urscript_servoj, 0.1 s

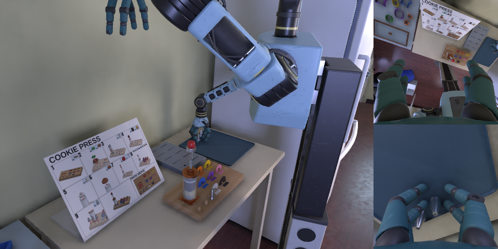R joints 24 56 -52 63 69 -57 -40, 406 -474 24, 0 0 -100, 76 65 0, 32, tips 19 -24 132, 19 24 131, -19 24 131, -19 -24 131. L joints 136 35 -100 75 -56 115 -45, 449 193 665, 0 0 -100, 0 -100 0, 112, tips 19 66 131, 19 -66 131, -19 -66 131, -19 66 131. Torso joints 883. Base. Camera 70 902 745, 26 -87 -41, -95 -30 2
servoj([0.4133, 0.9743, -0.9066, 1.0919, 1.2094, -0.9915, -0.6908]) # right
rq_move(181) # right
set_thumb([0.019, -0.024, 0.132]) # right
set_index([0.019, 0.024, 0.131]) # right
set_middle([-0.019, 0.024, 0.131]) # right
set_ring([-0.019, -0.024, 0.131]) # right
servoj([2.3792, 0.6024, -1.7427, 1.3157, -0.9787, 2.0110, -0.7792]) # left
rq_move(0) # left
set_thumb([0.019, 0.066, 0.131]) # left
set_index([0.019, -0.066, 0.131]) # left
set_middle([-0.019, -0.066, 0.131]) # left
set_ring([-0.019, 0.066, 0.131]) # left
set_torso([0.883])
set_base([0.000, 0.000, 0.0000])

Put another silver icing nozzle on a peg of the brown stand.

servoj([0.4168, 0.9712, -0.9055, 1.0819, 1.2118, -0.9924, -0.6990]) # right
rq_move(180) # right
set_index([0.019, 0.025, 0.131]) # right
set_middle([-0.019, 0.025, 0.131]) # right
set_ring([-0.019, -0.025, 0.131]) # right
set_base([0.000, 0.000, -0.0004])
